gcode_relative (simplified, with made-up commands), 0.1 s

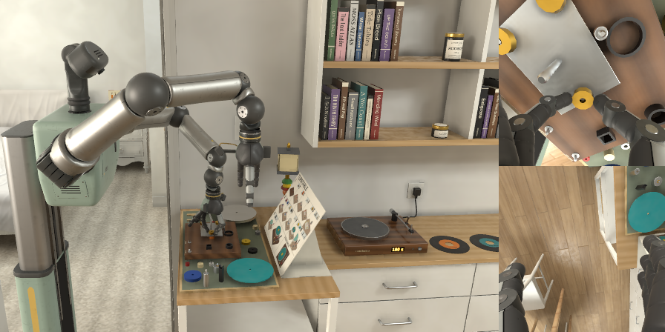R 571 -199 453, 0 0 -100, 0 100 0, 126, tips 0 -75 145, 23 74 147, 0 74 147, -23 74 147. L 442 316 77, -4 3 -100, 83 -55 -5, 22, tips 0 22 144, 23 -94 136, 0 -18 146, -23 -94 136. Base. Camera 519 -1476 954, 4 95 -32, 100 -3 2

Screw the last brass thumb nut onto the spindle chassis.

T2 G91 G1 X-1.0 Y-0.6 Z0.4 A0.0 B0.0 C11.6 S22.7
T2 M100 (middle) 0.0 -1.3 -0.5
